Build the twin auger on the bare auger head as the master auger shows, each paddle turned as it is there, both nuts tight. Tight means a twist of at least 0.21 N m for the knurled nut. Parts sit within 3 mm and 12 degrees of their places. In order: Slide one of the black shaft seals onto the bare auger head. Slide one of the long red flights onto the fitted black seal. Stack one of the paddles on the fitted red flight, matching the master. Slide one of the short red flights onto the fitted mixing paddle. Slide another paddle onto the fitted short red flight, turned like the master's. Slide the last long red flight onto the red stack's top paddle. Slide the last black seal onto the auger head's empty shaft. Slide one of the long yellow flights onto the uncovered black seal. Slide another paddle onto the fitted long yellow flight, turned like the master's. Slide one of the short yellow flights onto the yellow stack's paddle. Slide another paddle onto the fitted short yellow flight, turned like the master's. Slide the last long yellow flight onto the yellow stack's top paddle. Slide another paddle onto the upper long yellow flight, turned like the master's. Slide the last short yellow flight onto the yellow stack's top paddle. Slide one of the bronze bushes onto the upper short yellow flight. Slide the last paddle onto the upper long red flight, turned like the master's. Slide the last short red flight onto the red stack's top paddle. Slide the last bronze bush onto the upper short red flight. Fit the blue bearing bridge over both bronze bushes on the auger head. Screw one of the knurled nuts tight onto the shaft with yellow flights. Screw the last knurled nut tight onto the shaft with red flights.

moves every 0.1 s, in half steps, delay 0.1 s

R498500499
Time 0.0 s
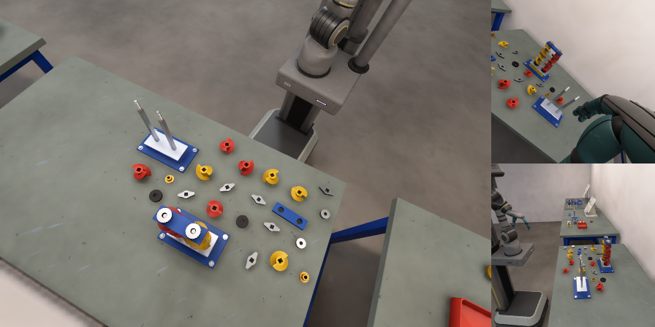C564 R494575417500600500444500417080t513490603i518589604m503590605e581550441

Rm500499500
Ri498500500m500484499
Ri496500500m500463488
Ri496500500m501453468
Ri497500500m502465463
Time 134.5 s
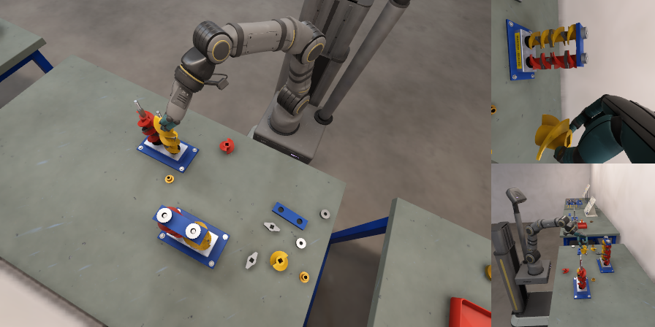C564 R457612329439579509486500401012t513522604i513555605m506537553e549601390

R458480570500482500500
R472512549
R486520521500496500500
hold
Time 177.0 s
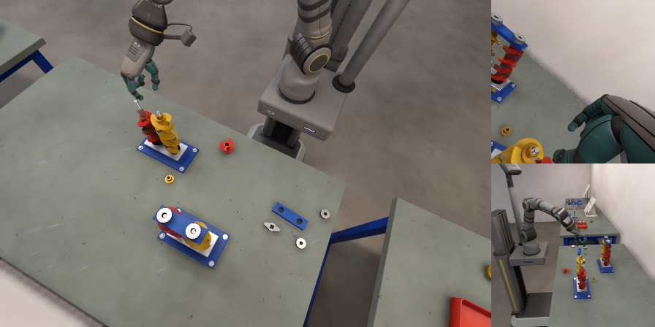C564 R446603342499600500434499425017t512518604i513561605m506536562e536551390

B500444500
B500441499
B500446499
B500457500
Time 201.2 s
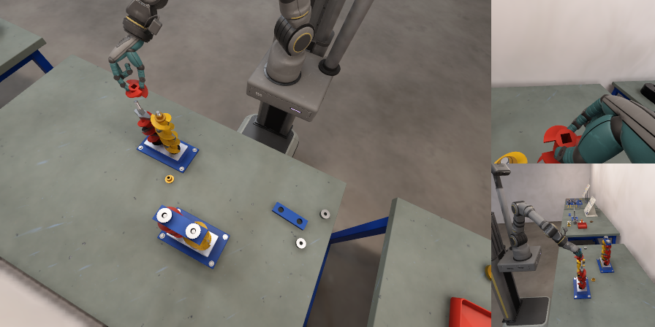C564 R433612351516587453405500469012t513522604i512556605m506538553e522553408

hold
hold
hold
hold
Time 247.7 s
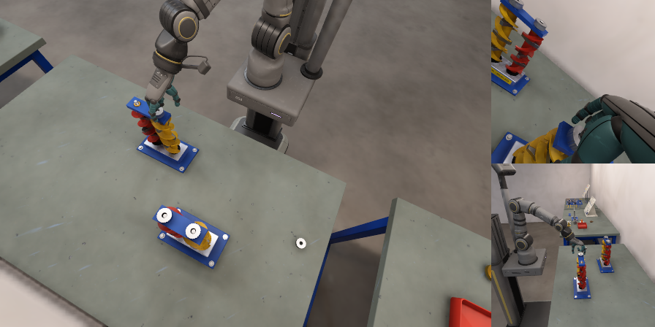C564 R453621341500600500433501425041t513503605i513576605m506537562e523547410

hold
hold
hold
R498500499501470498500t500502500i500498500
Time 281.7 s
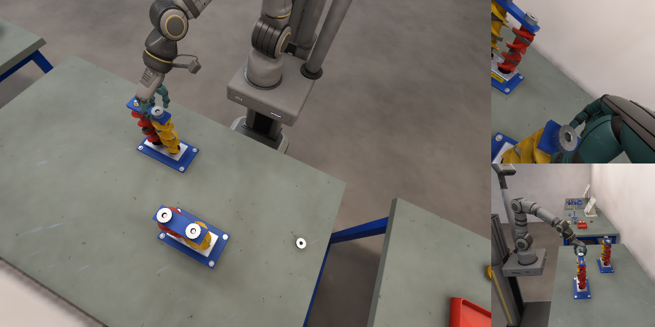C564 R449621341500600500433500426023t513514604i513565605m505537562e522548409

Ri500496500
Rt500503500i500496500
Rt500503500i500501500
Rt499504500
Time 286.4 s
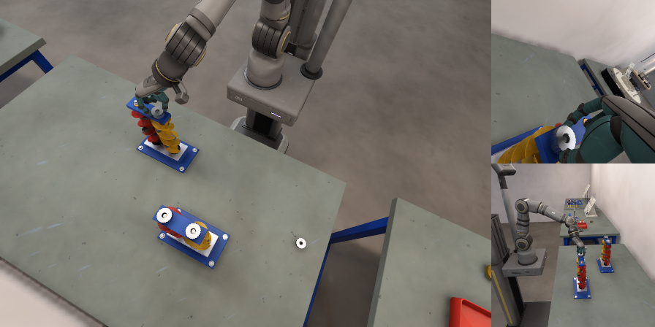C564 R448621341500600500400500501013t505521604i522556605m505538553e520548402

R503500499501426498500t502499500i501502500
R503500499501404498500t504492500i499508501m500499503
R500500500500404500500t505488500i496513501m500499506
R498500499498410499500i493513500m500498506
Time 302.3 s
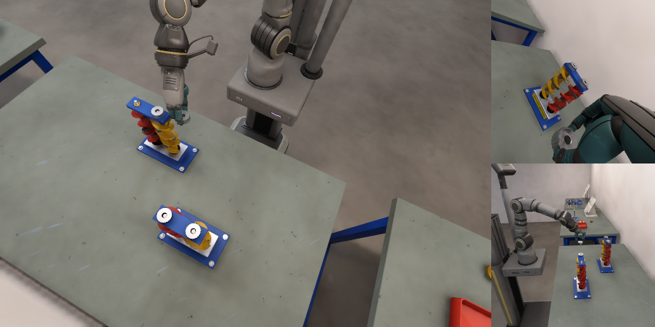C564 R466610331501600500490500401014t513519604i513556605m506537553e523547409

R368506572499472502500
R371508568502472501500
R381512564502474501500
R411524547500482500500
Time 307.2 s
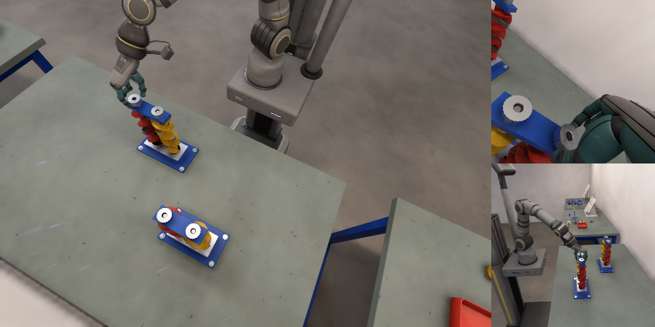C564 R433620350500600500433500425021t513516604i513563606m506537553e515549405

R509500512t500490500i501515499m500499506
R505500521i500506499m499500505
R504500531i499498500
R501498539
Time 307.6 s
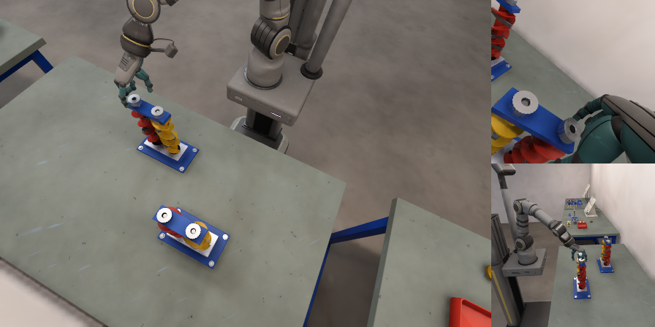C564 R435620352500600500433500425041t513504604i514580605m506536560e517548406

R504500537i499496501
R514500531t499500500i500494501
R525500524i501492501
R533500508i501492501
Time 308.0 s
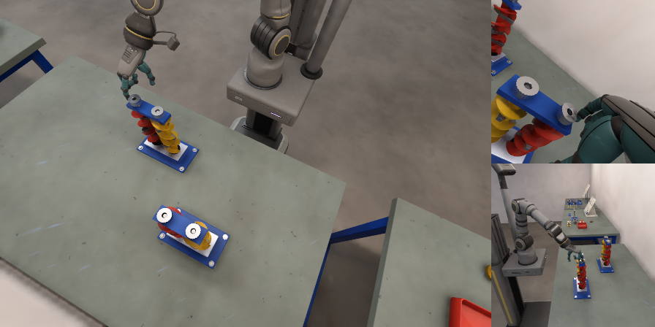C564 R435620358500600500433500426043t513503604i512581605m505536562e519548409

R535500491i502493501
R528500476i502495501
R519502466
R509502463i502501500
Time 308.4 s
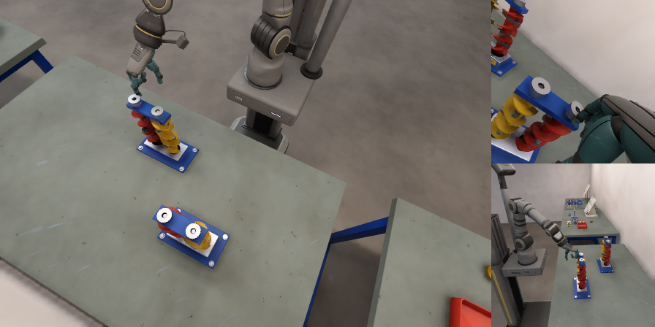C564 R441620359500600500433500426038t512503604i512571606m505536562e523547412

R499502461i501505500
R486502463i501508500
R472502471i500510500
R464502487i499511499
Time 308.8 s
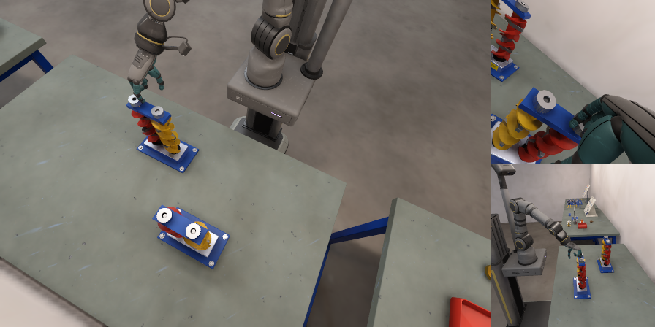C564 R441620352500600500433500425036t512503604i515568606m505536562e520548409

R463500508i499510498
R468500523i499508498
R478500530i498504499
R490500533i498499500
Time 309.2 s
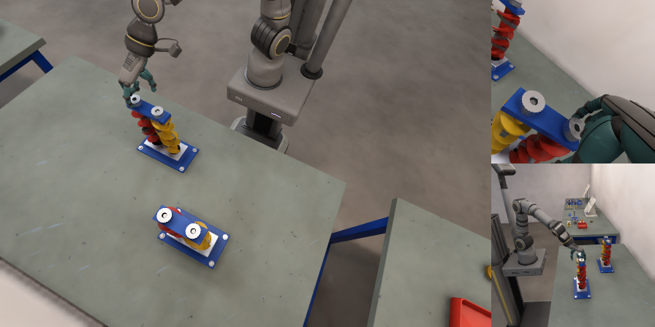C564 R437620353501600500434500425043t512503604i515581604m505536562e518548407

R499500533i497496501
R512500532i497493501
R523500525i498491502
R533500510i500490502
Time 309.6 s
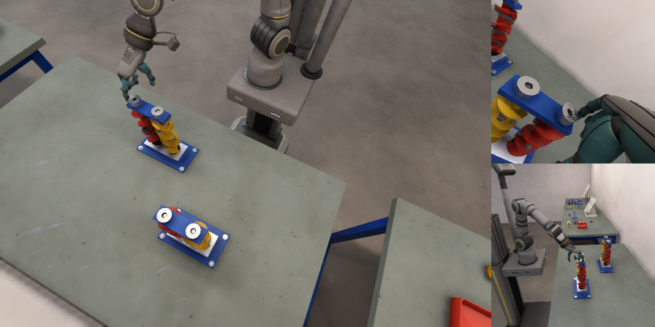C564 R436620359500600500433500426044t512503604i511583604m505536562e520548410

R533500491i501490501
R528500476i502492501
R520500467
R509500463i503500500
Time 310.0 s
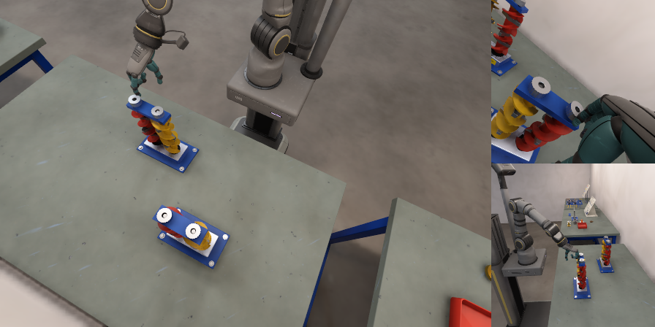C564 R441620359500600500433500426038t512503604i510571605m505536562e523547412

R500502460i503504500
R486502463i502507500
R475502470i501510500
R464500487i499511500
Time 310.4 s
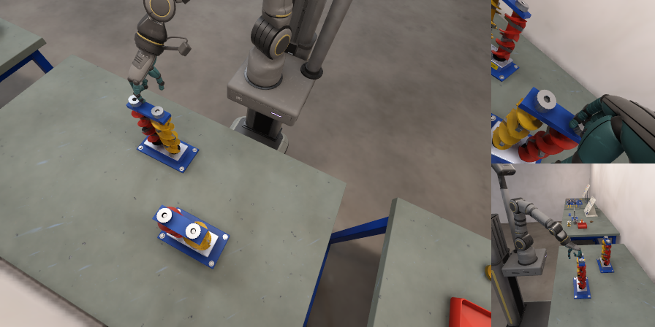C564 R442620353500600500433500426035t512503604i514566606m505536562e521547410

R462500505i499511499
R468500523i499509499
R478500530
R490500535i498499500
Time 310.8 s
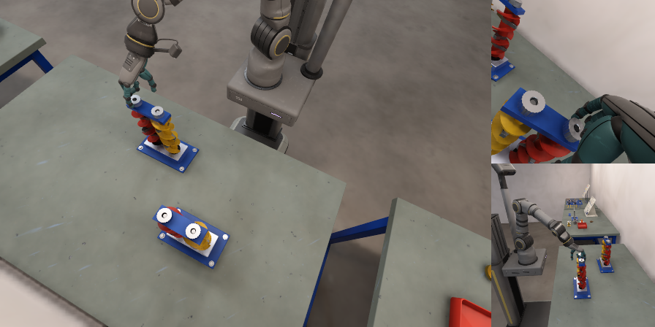C564 R437620353501600500434500425042t512503604i516580605m505536562e518548407

R498500535i498496500
R512500532i497493501
R523500525i498491501
R533500510i499490501
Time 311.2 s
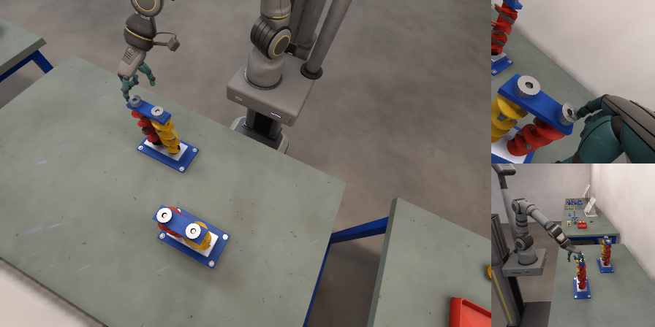C564 R436620359500600500433500426044t512503604i512583604m505536562e520548410

R535500491i501490501
R528500476i502492501
R519500466
R509500463i502500501
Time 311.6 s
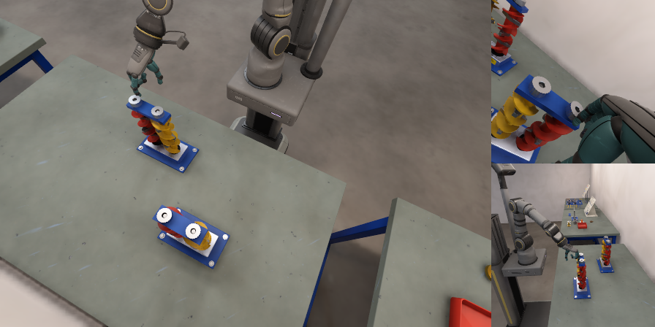C564 R441620359500600500433500426038t512503604i511571605m505536562e523547412

R500502460i502503500
R486502463i502507500
R473502469i501510500
R464500489i500512500
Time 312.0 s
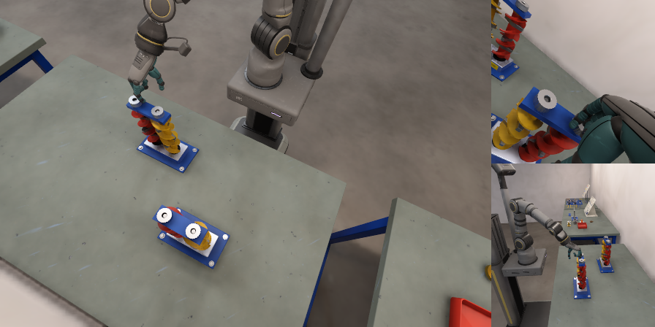C564 R442620353500600500433500425035t512503604i514566606m505536562e521547410

R463500504i499512499
R473500511i499509499
Ri497504499
Ri498500500
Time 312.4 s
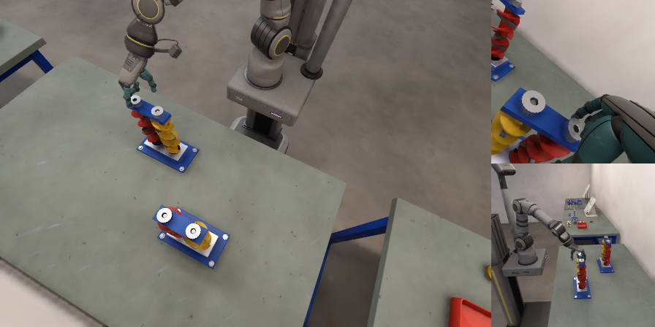C564 R437621352500600500434500425042t512503604i515580605m505536562e518548407

R498500499i498497500
Ri499495500
R497500501
R496498511i500495500
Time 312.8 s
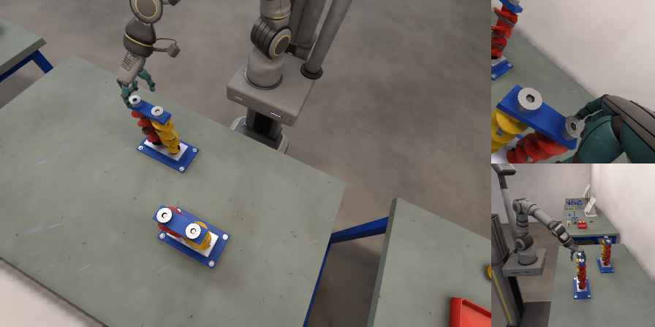C564 R436621353500600500433500425042t512503604i513579605m505536562e517548407

R494498521i500495501
R495498530i500494501
R500500534i500492501
R513500534i500490501
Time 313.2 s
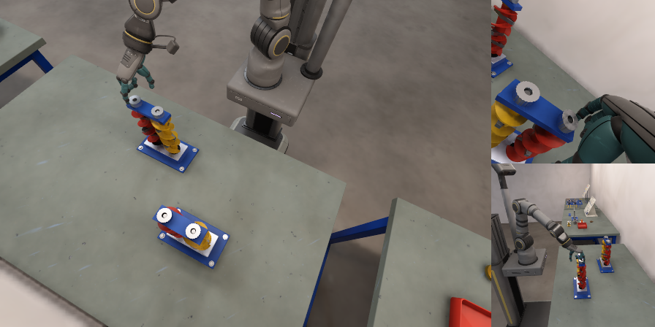C564 R435620356500600500433500425043t512503604i512581604m505536562e518548408

R526500528
R533500510i501491501
R533500491
R525500477i500501500
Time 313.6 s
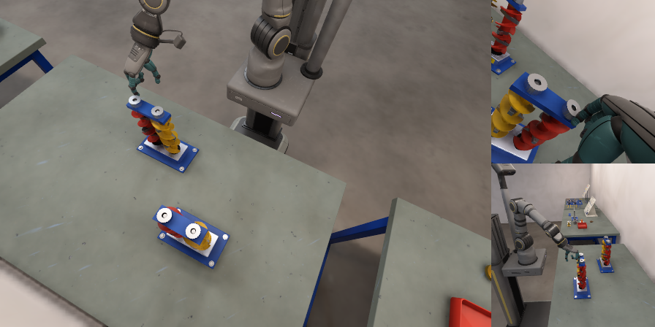C564 R440620360500600500433500426037t512503604i512570606m505536562e522547411

R517500470i500505500
R508500467i500507500
R498500463i501508499
R483502464i501510499
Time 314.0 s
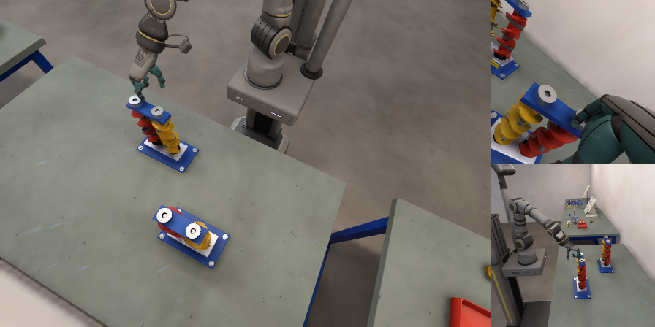C564 R443620355500600500433500426036t512503604i512568606m505536562e523547411

R470502470i500512499
R464500489i499512499
R463500508i498509499
R470500523
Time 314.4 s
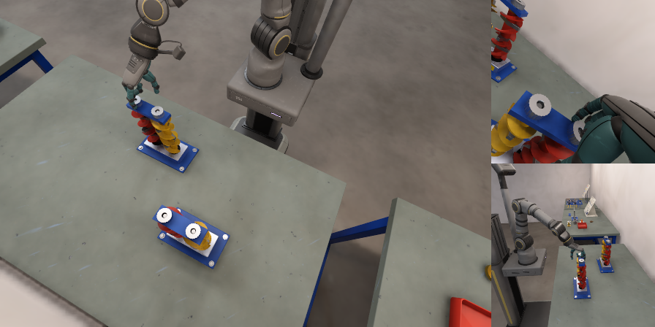C564 R438621351500600500434500425042t512503604i514579605m505536562e519548408

R481500529i499498500
R490500533i500495500
R501500532i500494500
R513500530i500492501
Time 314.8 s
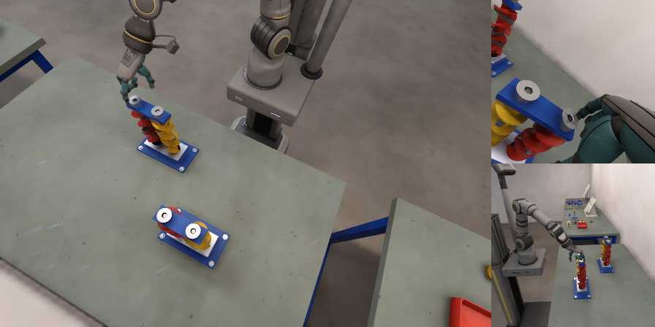C564 R435621356500600500433500425043t512503604i513582604m505536562e518548408

R525500526i500491501
R533498510i501491502
R535500491i502492501
R528500476i502495501
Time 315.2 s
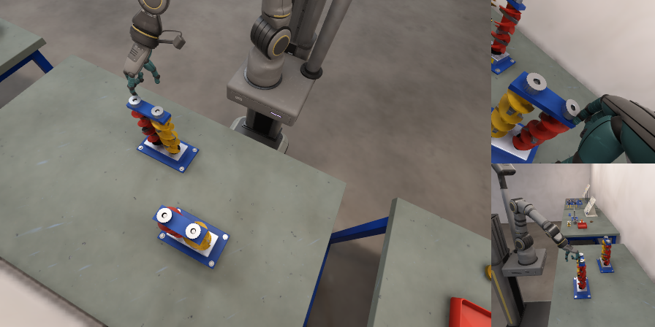C564 R439621360500600500433500426039t512503604i511574605m505536562e521547411

R518500468
R508502465i501502500
R499502461i501505500
R485502465i501508500
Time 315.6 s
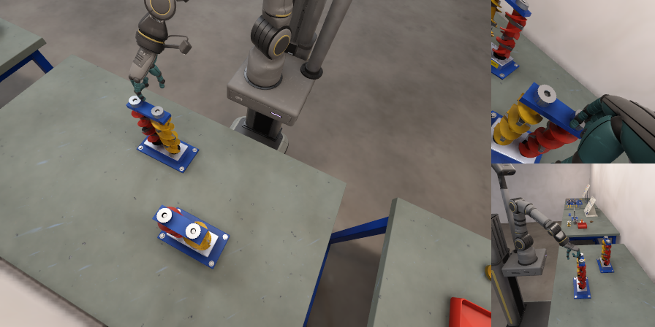C564 R442621355500600500433500426035t512503604i513567606m505536562e522547411

R472502471i501510500
R464500489i500514499
R462500505i499512499
R468500525i497511498
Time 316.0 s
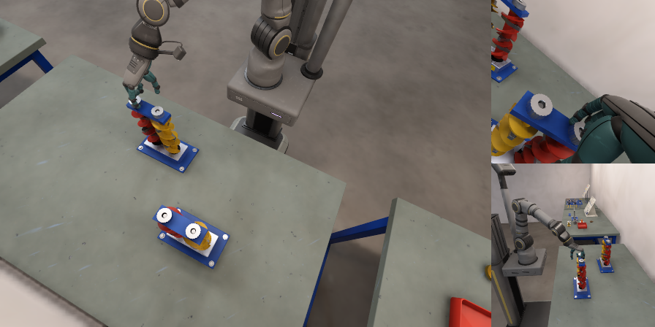C564 R439621351501600500434501425038t512503604i516572606m505536562e519548408

R474500531i497506499
R477500530i498501500
R475500523i498497500
R478502501i499495501
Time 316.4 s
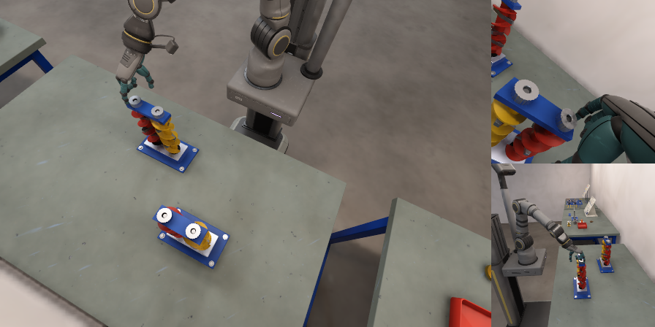C564 R434621356500600500433500425044t512503604i513582605m505536562e517548407

R489500477i500494501
R498500457
R504500453
R504500465
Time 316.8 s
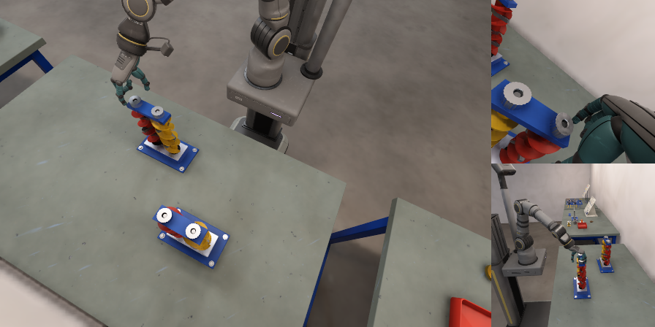C564 R432621352500600500433500425040t512503604i512576606m505536562e515549405

hold
hold
hold
R501500498500462500500t500502500i500499500
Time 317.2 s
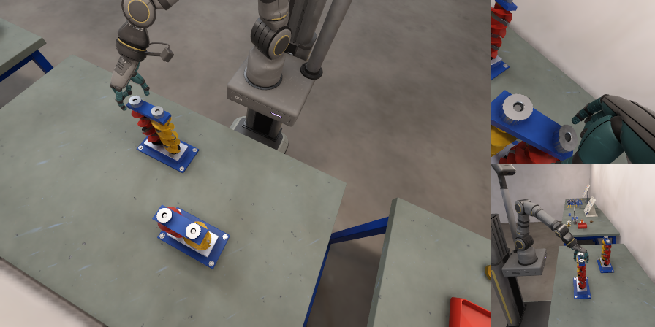C564 R433621349500600500433500425040t512503604i512576606m505536562e514549404

R499500497500422500500t500508500i500493500
R497500497500392500500t500501500i501500500
R496500499498384499500t501505500i501496500m500500499
R499500497498382499500t500501500i500499500m500500501
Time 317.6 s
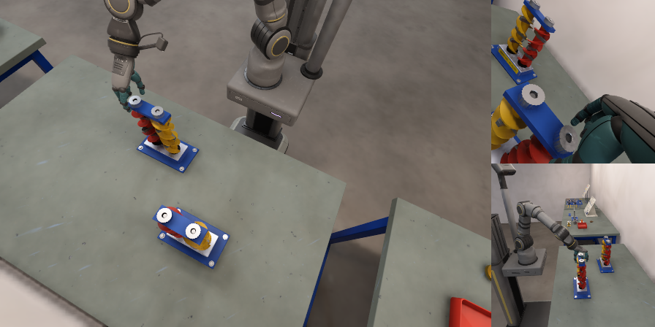C564 R433621349500600501481501402035t512507604i513573606m505536562e505552402

R498500499498384499500t500504500i499497500
R498500499498384499500t500504500i499496500m500500501
R500500500501384498500t500504500
R500500500501384498500i500496500
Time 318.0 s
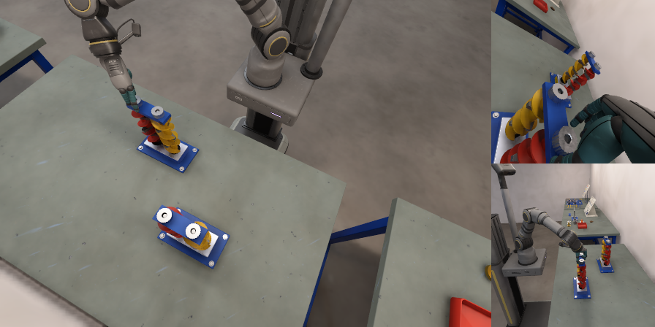C564 R433621349500600500550500413028t513512604i512568606m505536563e489562397

R500502500501392498500t500504500i500496500m500500499
R500502500500426500500t500501500i500498500
R502502501500464500500
R502498501
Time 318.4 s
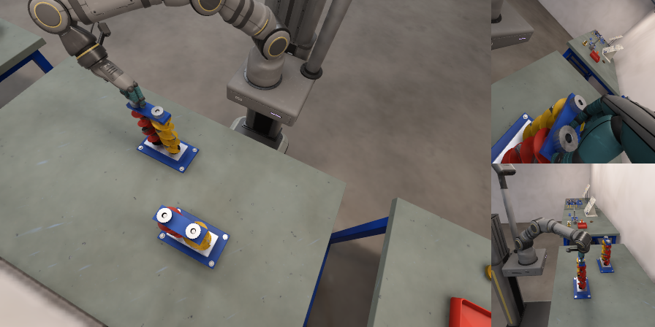C564 R432621349500600500585500447024t513514604i512566606m505536562e480572392

Rm500500501
hold
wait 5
Rt500505500i500494500
hold
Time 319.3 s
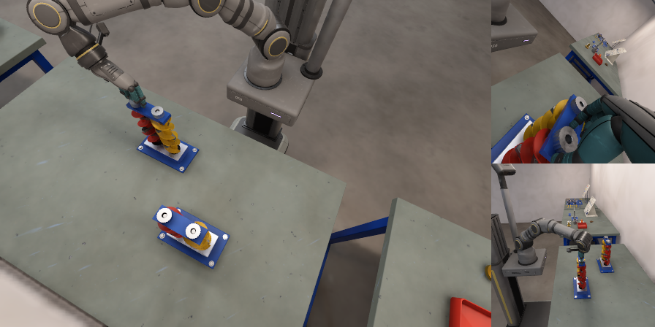C564 R433621349500600500586500448024t513513604i512566606m505536563e480573392

Ri500493500
Rt500504500i500493500
Rt500504500i500493500
Rt500504500i500498499
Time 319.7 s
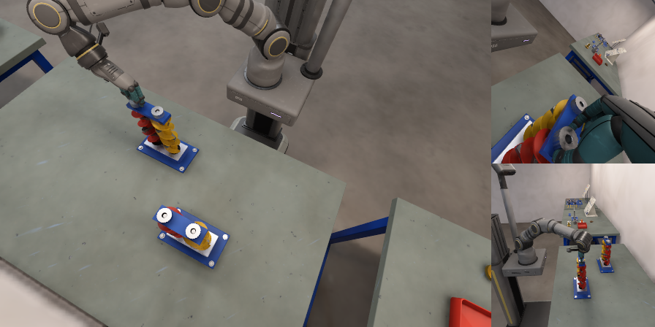C564 R433621349500600500586500448016t513518604i512559606m505536563e480573392

Ri501493498
R500500500t501512497i503484495m500500498
Rt502520494i504475492m500500497
Rt502523492i504473490
R500498500500524500500t502523492m500500497
R501498498500568500500i503475490
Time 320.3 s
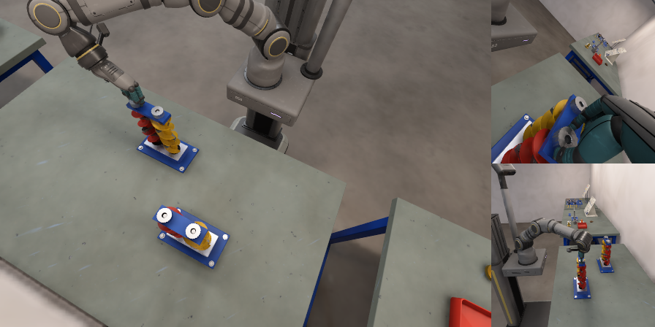C564 R433621348500600500586500448013t513521604i514556606m505536560e480573392

R501498498500610500500m500500497
R501498498500632500500
R500498500500612500500t507524492m501500497
R498498499500568500500
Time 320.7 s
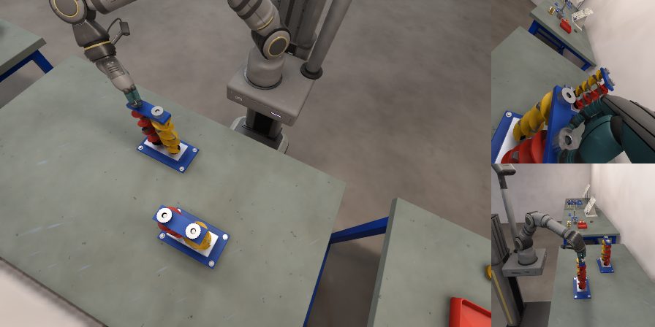C564 R433621348500600501538500407012t507521604i517554606m505536557e493558399

Rt513524492m500500498
hold
Rt516523492m500501498
hold
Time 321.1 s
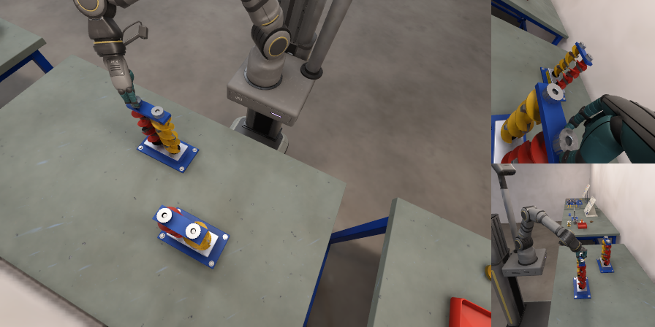C564 R433621348501600500519500402011t505521604i517554606m505536555e496557400

R498498499499524502500
R498498499500570500500t516524492m500501499
R497498501500586500500
R499498502500562500500
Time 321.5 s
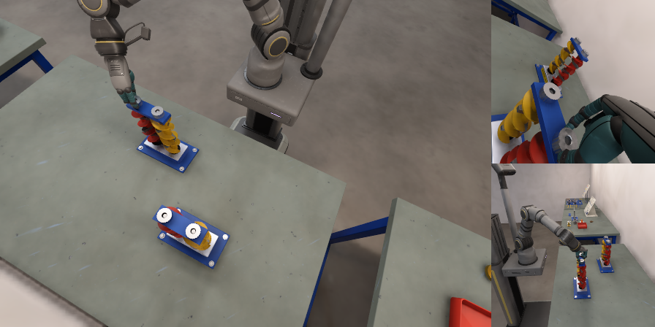C564 R433621348500600500505500400012t507520604i517554606m506538553e499555401

Rt517525491
hold
R497498501500504500500
hold
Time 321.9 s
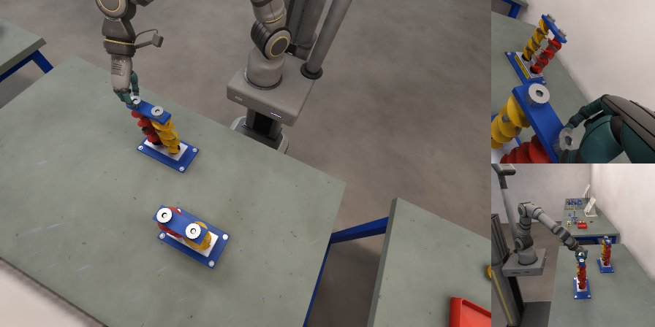C564 R433621348501600500479500402012t507521604i518554606m506538552e505552402

hold
hold
R499498502502520501500t518528489i500474488
R499498502502534501500t519529488i501473487
R499498502500532500500i501473487
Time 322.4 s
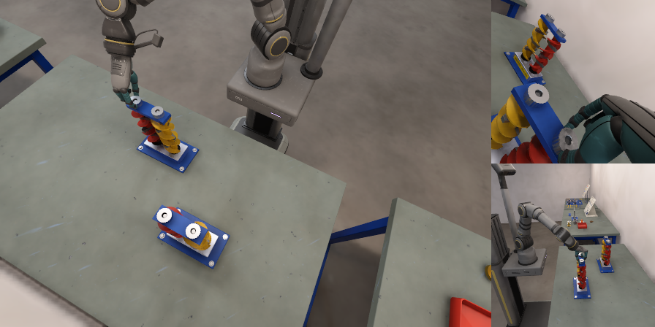C564 R433621348501600500474500403013t507521604i516554606m506538552e507551402

R497498503499520502500i503475489
hold
hold
Ri505476490
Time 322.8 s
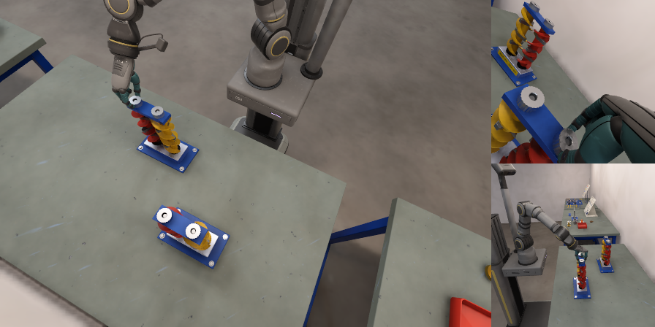C564 R433621348500600500464500407013t507520604i512555605m506538552e508551403

R497498503500506500500
R497498503500520500500
R497498503500534500500
R499498504500532500500
hold
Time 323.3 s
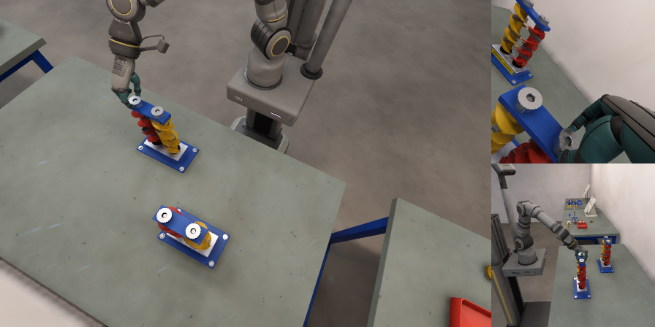C564 R433621348500600500457500410013t507520604i512555605m506538552e509550403

R499498504500510500500
Rt515527489i505475490
hold
Rt510520493i503480493
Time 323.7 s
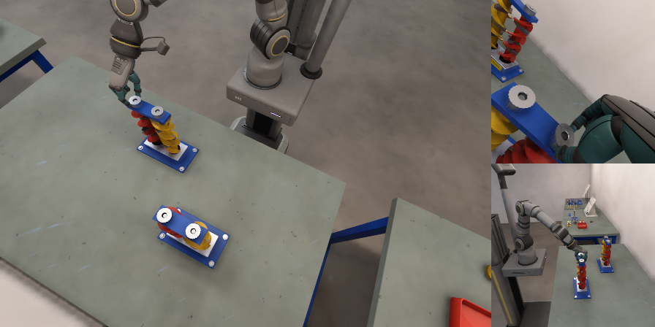C564 R431621349500600499449499414011t513522604i512555605m506538552e511550404

R509498493501500498500t504507498i501493498
Rt500499500i500501500
Rt501499500i500501500
R506500496503496499500t502499500i500501500
R505500498502478501500t502499500i500501500
